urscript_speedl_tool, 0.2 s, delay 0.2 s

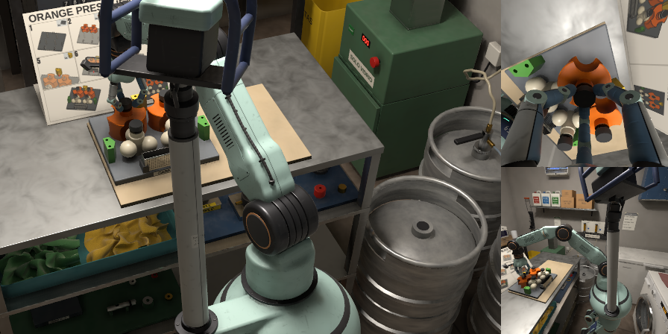R -264 1322 1626, 0 100 0, 49 0 87, 30, tips 0 -23 146, 20 12 147, -20 11 147. Base. Camera 1444, 3 69 73, 100 -4 0

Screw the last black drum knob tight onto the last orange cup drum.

speedl(in_tool([0.000, 0.000, 0.000, 0.00, -0.01, 2.12]), a=5)
rq_move(228)
set_thumb([0.000, 0.000, 0.000])
set_index([0.000, 0.000, 0.000])
set_middle([0.000, 0.000, 0.000])
set_base([0.000, 0.000, 0.00])
